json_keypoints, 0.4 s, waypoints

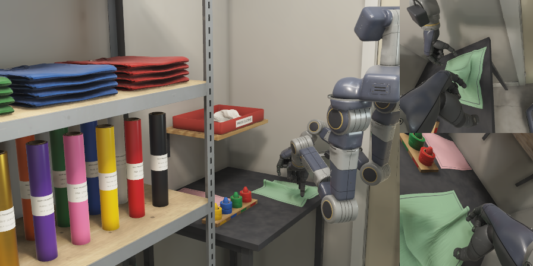R 494 -217 830, 3 -7 -100, 90 43 0, 46, tips 15 5 125, 15 88 125, 6 44 74, -10 40 66, -21 39 59. L 358 -58 828, 0 0 -100, -53 85 0, 45, tips 15 -6 125, 15 -88 125, 6 -44 74, -10 -40 66, -22 -39 60. Base. Camera -461 1659 1490, 59 -77 -22, -80 -61 -2
{"right": {"points": [489.8, -208.3, 949.6, 464.1, -231.2, 830.1, 523.5, -202.9, 830.0], "thumb": [15.1, 5.0, 124.6], "index": [15.3, 87.7, 125.4], "middle": [6.2, 43.9, 74.2], "ring": [-9.7, 39.9, 66.3], "little": [-20.8, 39.2, 59.3]}, "left": {"points": [357.4, -57.9, 947.7, 340.3, -30.3, 827.6, 374.8, -85.8, 827.7], "thumb": [15.1, -5.6, 124.8], "index": [15.3, -88.2, 125.4], "middle": [6.2, -43.6, 74.5], "ring": [-9.9, -40.1, 66.0], "little": [-21.6, -39.2, 59.7]}, "base": [0.0, 0.0, 0.000]}

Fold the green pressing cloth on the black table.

{"right": {"points": [517.7, -185.5, 947.2, 514.6, -220.8, 827.9, 556.1, -170.0, 829.8], "thumb": [15.0, 5.1, 124.6], "index": [15.3, 87.9, 125.4], "middle": [6.1, 43.4, 74.5], "ring": [-9.8, 40.0, 66.6], "little": [-20.5, 39.2, 59.3]}, "left": {"points": [361.0, -68.5, 949.0, 352.2, -37.0, 829.1, 370.0, -99.7, 829.0], "thumb": [15.1, -6.5, 124.6], "index": [15.4, -88.2, 125.4], "middle": [6.2, -43.2, 74.7], "ring": [-10.0, -40.1, 66.1], "little": [-20.6, -38.8, 59.9]}, "base": [0.1, 0.0, 0.000]}
